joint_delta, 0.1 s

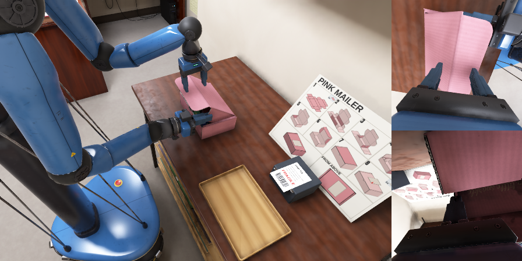R joints -31 -13 81 -117 -39 125, 507 -103 113, 100 -5 -3, 5 100 2, 2. L joints -27 18 99 -2 -111 115, 501 10 188, 10 -2 -99, -99 3 -10, 66. Torso joints 749. Base. Camera 172 -641 764, 30 58 -76, 90 -43 3

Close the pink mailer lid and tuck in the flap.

R501499504510506494528 L500503468503511501500 B500500500
